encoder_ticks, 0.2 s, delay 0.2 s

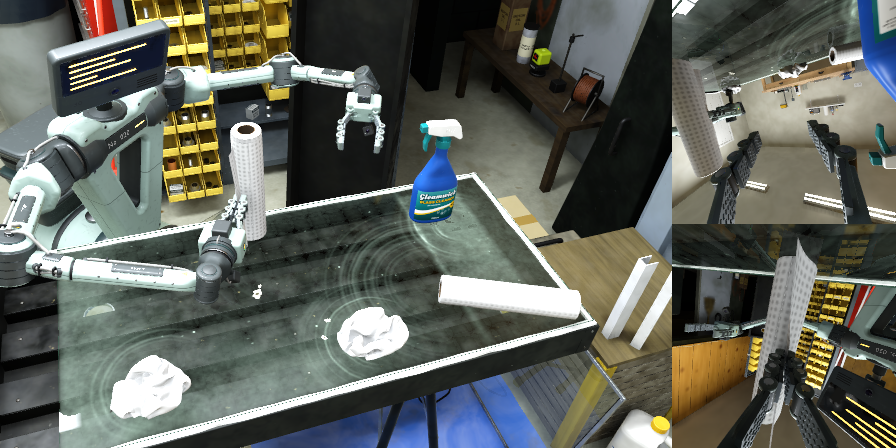R joints 112 52 -119 87 13 79 -100, 509 -98 1039, -34 94 -5, -94 -34 0, 1. L joints 78 59 -60 85 -32 52 -60, 661 172 1081, 35 -93 -10, 93 36 -1, 69. Torso joints 272. Camera 1117 -935 1903, -31 68 -67, 89 45 4
3326,2643,690,3042,2197,2948,910,1,2932,2722,1366,3018,1682,2637,1363,69,272

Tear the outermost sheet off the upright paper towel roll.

3315,2651,688,2977,2190,3000,914,0,2934,2670,1373,2984,1700,2723,1333,100,273
